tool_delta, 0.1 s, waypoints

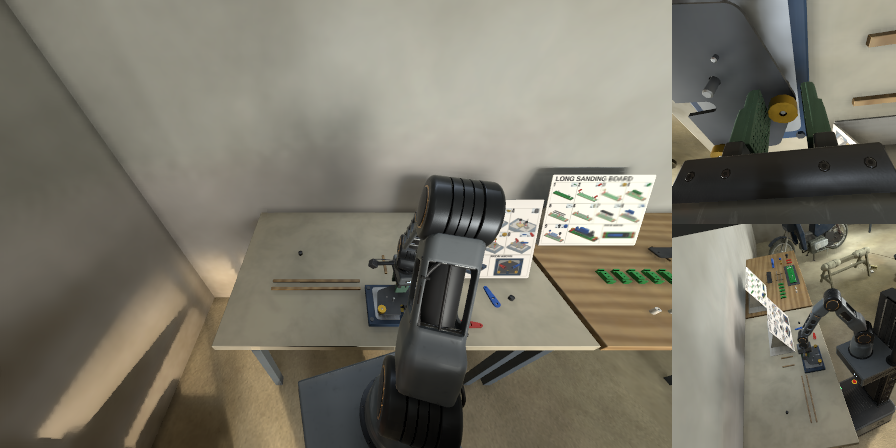R 218 688 435, 0 100 0, -3 0 100, 32. Base. Camera 1615, 0 68 73, 100 0 0

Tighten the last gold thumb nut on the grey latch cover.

R500500500500500442500 B500500500
